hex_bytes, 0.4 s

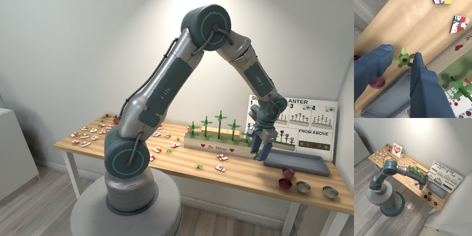R 335 484 690, -3 99 16, -20 -17 96, 34. Base. Camera 600, -1 41 91, 100 2 0

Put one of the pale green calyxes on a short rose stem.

61FCCB60F8077CB9B6FFF800800800
